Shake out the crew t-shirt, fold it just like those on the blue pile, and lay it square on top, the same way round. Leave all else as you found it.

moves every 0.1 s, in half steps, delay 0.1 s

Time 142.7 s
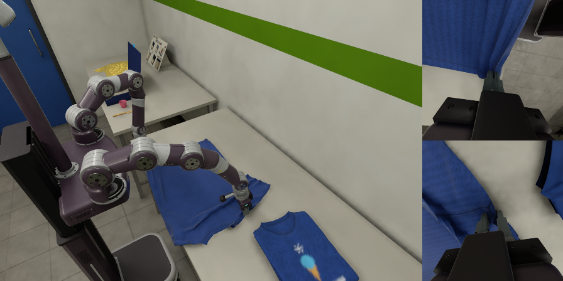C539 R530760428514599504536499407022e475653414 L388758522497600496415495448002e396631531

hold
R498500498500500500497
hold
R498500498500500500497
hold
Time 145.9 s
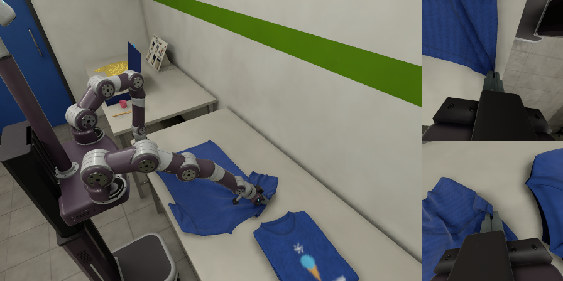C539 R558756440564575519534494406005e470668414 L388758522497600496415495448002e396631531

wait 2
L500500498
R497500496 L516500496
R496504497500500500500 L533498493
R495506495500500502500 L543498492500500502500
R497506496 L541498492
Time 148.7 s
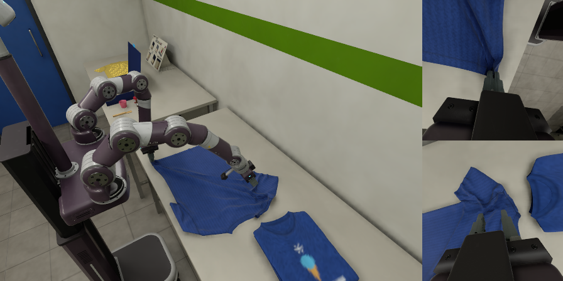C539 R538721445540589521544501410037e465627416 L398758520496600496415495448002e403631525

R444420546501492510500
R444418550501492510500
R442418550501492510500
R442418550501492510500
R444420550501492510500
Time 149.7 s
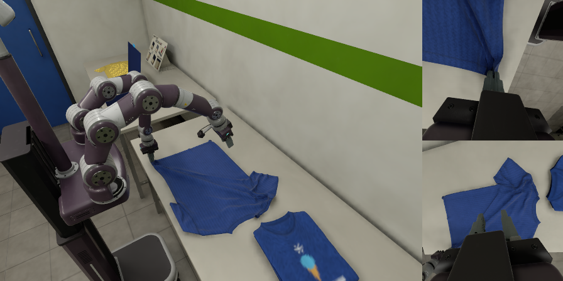C539 R511683468525593526554509416037e445597421 L397758520496600496415495448002e403631525

hold
hold
hold
R481506480498504502504
R464518460495508507500
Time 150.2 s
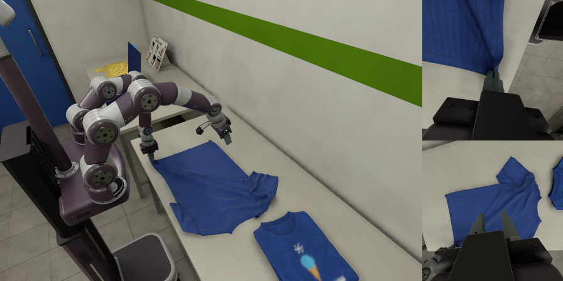C539 R509681470524594526554510417037e443595422 L398758520496600496415495448002e403631525

R451530438493514509500
R444538425491518511500
R439546419490520513500
R441550421490520513500
R441554423490520513500
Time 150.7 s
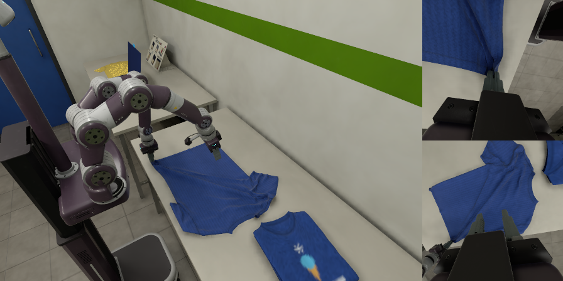C539 R496691452518597517541508409041e439592416 L397758520496600496415495448002e403631525

R442556425488520514500
R442558425488522514500
R444562425488522516500
R446564427490522513500
R450564430493520511500
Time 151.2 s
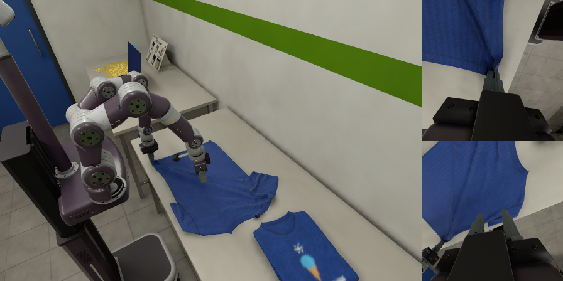C539 R481707433508600505522503403041e438593413 L398758520496600496415495448002e403631525

R451566432495520509500
R451570434495520509500
R452572440497522508500
R452574446497522506500
R454578446497520506500
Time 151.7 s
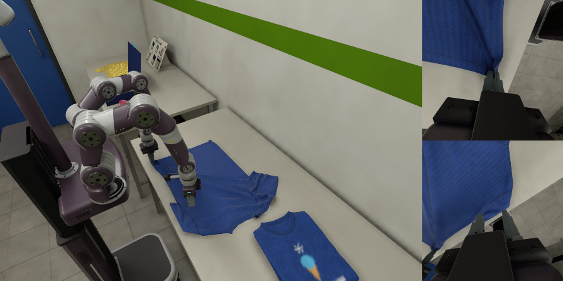C539 R469726416500600501503501400041e445602409 L398758520496600496415495448002e403631525

R459578447497518506500
R470562458497516504500
R482544470498512502500
R490522485e505524491
R495506495500502500500 L498500498
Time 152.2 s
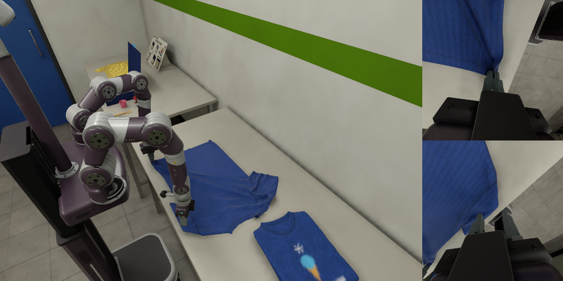C539 R461742406495600499489499401041e453615404 L398758520496600496415495448002e403631525

hold
hold
R502522500500502498500
R506546499499504496500
R506556499501506496500
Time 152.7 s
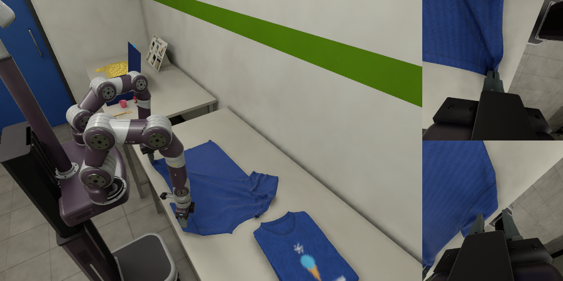C539 R461746405496600499487499401041e453618404 L397758520496600496415495448002e403631525

R506554499501506494500
R506554499501508494500
R504550499501506494500
R502530500501504496500
R500510498
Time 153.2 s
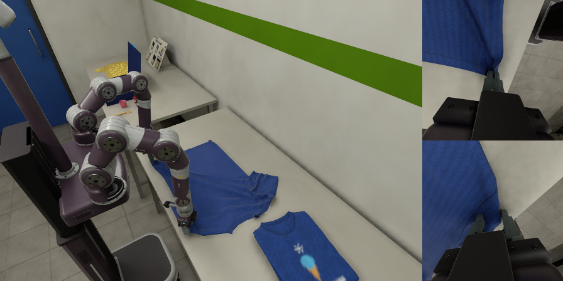C539 R463760405499600500482500402041e458632404 L398758520496600496415495448002e403631525

Re471504494
Re469504496
Re473504498
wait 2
R498500500500500500497
hold
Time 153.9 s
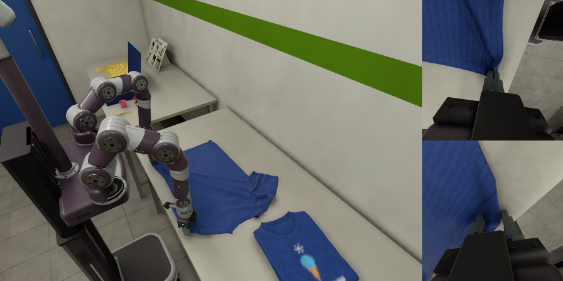C539 R463760405500600500481500402042e457633404 L398758520496600496415495448002e403631525

R498500500500500500497
hold
R500500498500500500497
hold
R500500498500498500497
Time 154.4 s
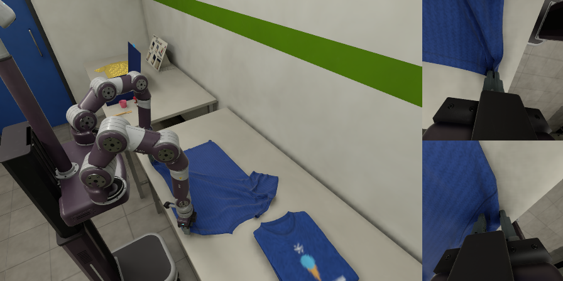C539 R463760405500600500481500402033e457633404 L398758520496600496415495448002e403631525

hold
R498500500500500500497
hold
R498500498498500500497
hold
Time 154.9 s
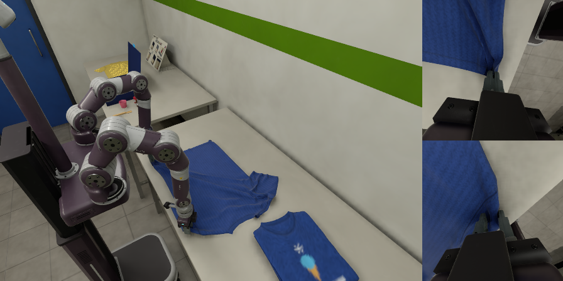C539 R463760405500600500482500402027e458633404 L398758520496600496415495448002e403631525

R500500500500500500497
R498500500
R498500498500500500497
hold
R498500500500500500497
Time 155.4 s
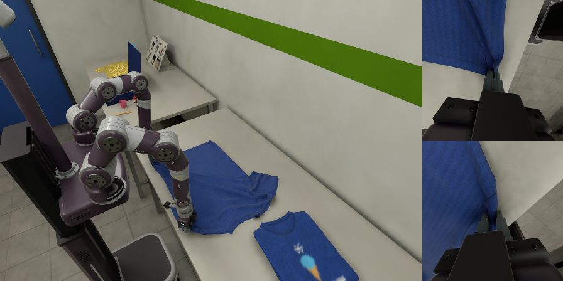C539 R463760405500600500481500402019e457633404 L398758520496600496415495448002e403631525

R498500500
R498500498500500500497
hold
R498500498500500500497
hold
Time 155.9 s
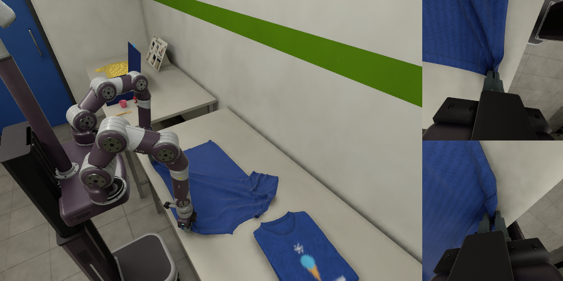C539 R463760405500600500481500402014e457633404 L398758520496600496415495448002e403631525

R500500500500500500497
hold
R500500500500500500497
hold
hold
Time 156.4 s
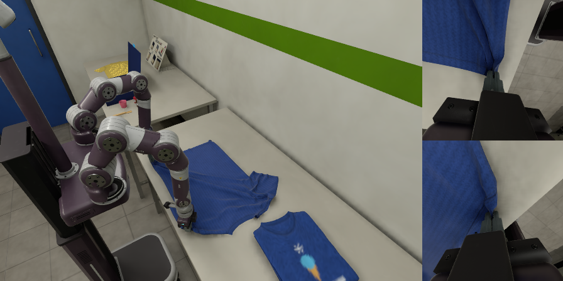C539 R463760405500600500481500402005e457633404 L397758520496600496415495448002e403631525

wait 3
R502488502500500500490 L504490501
R507476505 L509482505
R511464509 L513474506
R515456510 L515468506
R518452512 L517466508
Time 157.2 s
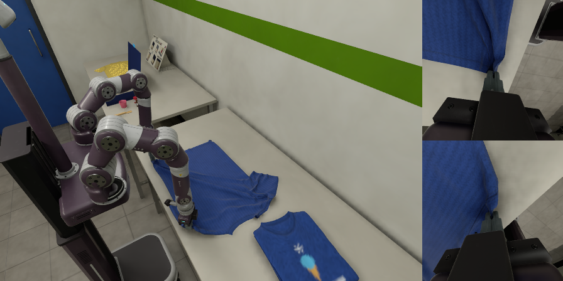C539 R465756407500600500481500402004e456629405 L399755521496600496415495448002e403628524

R522454513 L520468511
R528458516 L524472513
R535464520500498502500 L528476514
R539472521 L532480516
R539478523498500502500 L535482518
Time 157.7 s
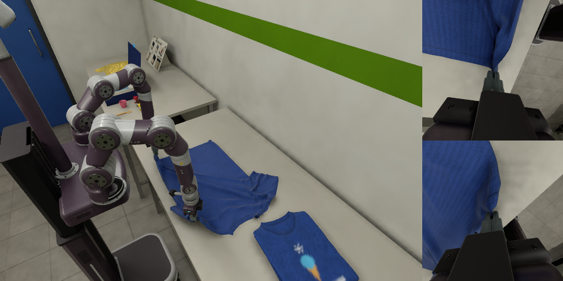C539 R471746410500600500481500402004e456620407 L405747524496600496415495448002e403620522

R540482525498500502500 L535484520498500502500
R542484525500500502500 L535486522
R542488525501500504500 L535490522
R542492527 L535496523
R540502525500500502500 L535504523498500502500
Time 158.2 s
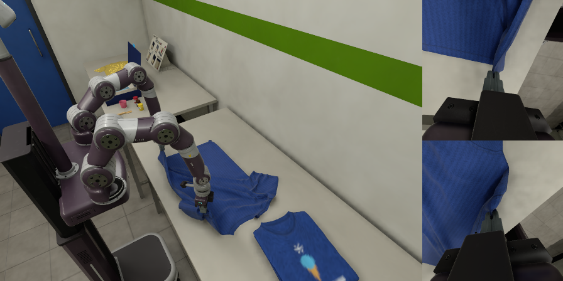C539 R483740417497600499482498402004e458619410 L415743529495600495415493448002e405619521

R540512525498500502500 L535510523
R539518523499500504500 L533514522
R539522521499500504500 L533518520498500502500
R537528519501500504500 L530524516
R535534518499500504500 L526528515498500502500
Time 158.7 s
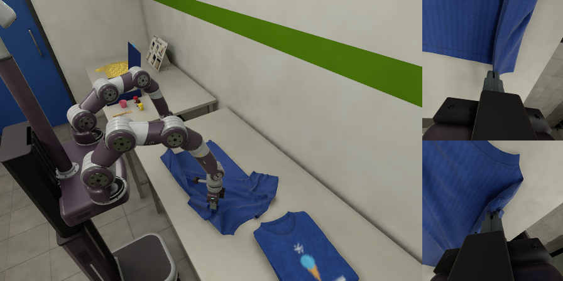C539 R494744424492600497482496402004e463627414 L425746536493600494415490448002e408625522

R528538514499500504500 L522532513498500502500
R522538513499500504500 L520532511498500502500
R513532508499500504500 L511528507498500502500
R504524503 L504518503
R500514502 L498508500
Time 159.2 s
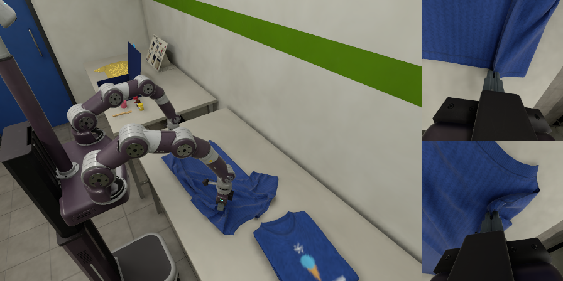C539 R501754428487599496482493402004e468641417 L431755539490599492415487449002e411636523

R498504500
hold
hold
hold
R496484497 L494486497
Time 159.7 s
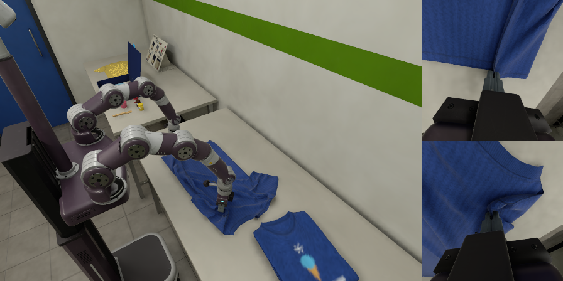C539 R501756428487599496482493402004e468643417 L431756539490599492415487449002e411637523

R489468491502500498500 L487472494
R480456485501500494500 L476460487502500498500
R469452480501500494500 L465454480503500496500
R465456477501500494500 L456456474
R460462473501500496500 L452462470502500498500
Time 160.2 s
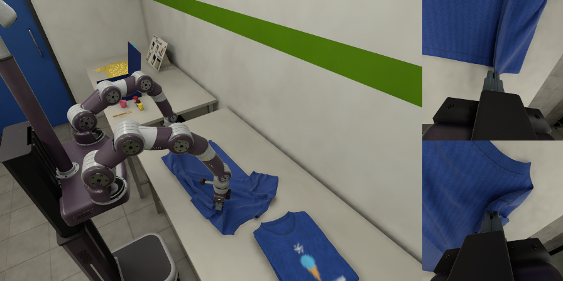C539 R498748425491600497482495402004e466633415 L426749537492599493415490448002e409628522

R456470472501500496500 L448470471502500498500
R452476470501500496500 L444476471
R449482466501500496500 L441482470500500498500
R449488464501500496500 L441490468502500498500
R449500463 L441500470
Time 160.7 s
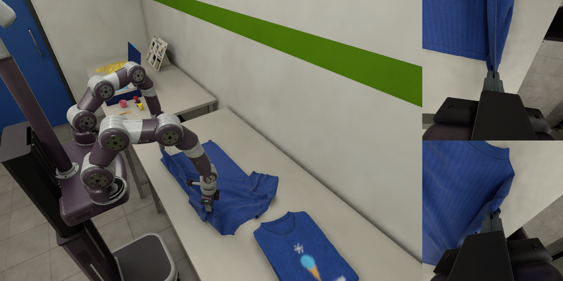C539 R486741418496600499482498402004e459620410 L413742529495600495415493448002e403617521

R447512463500500498500 L443510469
R447520467502500498500 L444518473500500500500
R449524468501500496500 L446522475
R449528468500500498500 L446526475
R449532468 L448532473500500500500
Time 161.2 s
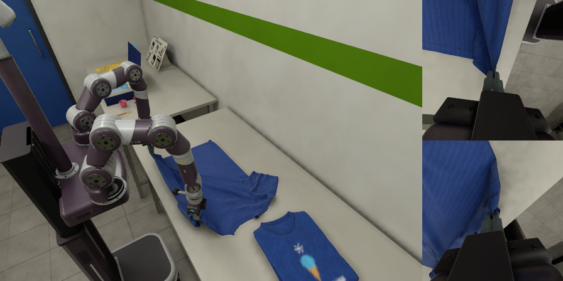C539 R473744409499600500482500402004e456619405 L398745522496600496415494448002e399618523

R454538470498500502500 L452536472
R460542475499500504500 L458538475
R471536482 L468534484
R482526488500500502500 L479528491498500500500
R491514495 L489514495
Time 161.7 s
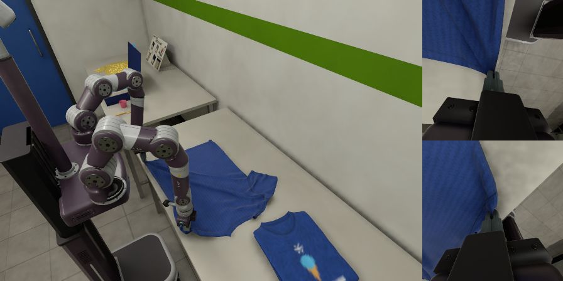C539 R462754402497600499482499402004e458627401 L387754516496600495415494448002e397628527

R496504499
Re463502497
Re463502497
hold
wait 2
R504486501e488490502 L502488502
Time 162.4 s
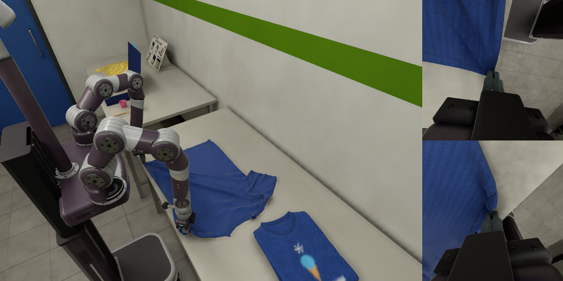C539 R461756401496600499482499402004e458629401 L386756515496600494415494448002e396631528

R511474507500500498500e478480503 L507476505502500500500
R518466512501500496500 L515464510
R524462515 L522460515502500500500
R533464520 L531460518
R537468521500500498500 L535462520
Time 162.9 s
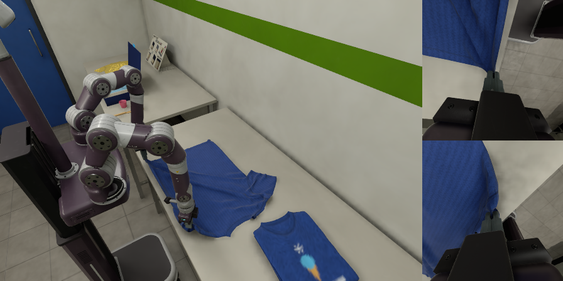C539 R466749404499600500482500402004e455624402 L390749518496600496415495448002e397623525

R539476521500500500500 L539466523
R539482521 L540472525
R537486523500500502500e503498506 L542476525e512480496
R537488523500500502500e512502515 L544480526498500502500e510490499
R537494523499500504500e511500509 L544488528e514496498
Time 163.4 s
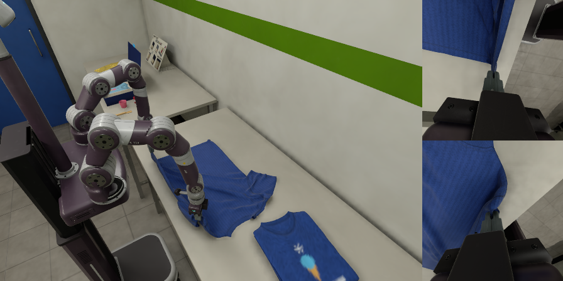C539 R477744410498600500482499402004e455620405 L401741524496600495415494448002e398615522

R537498523499500504500e518514516 L546496528
R540504525 L546504528500500500500
R537510523500500502500 L546512526498500502500
R537514519499500504500 L544518526498500502500
R535518518499500504500 L542524525498500502500
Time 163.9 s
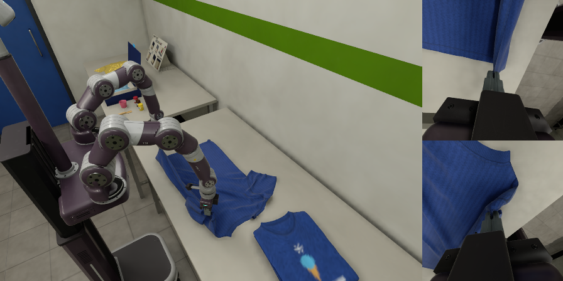C539 R487745417494600498482497402004e460624409 L413742532493600494415491448002e403617522

R531524518499500504500 L538530525
R526526517499500504500 L535534523498500502500
R522528515499500504500 L531538518498500502500
R520530513499500504500 L526542513498500502500
R513526508501500504500 L515536508
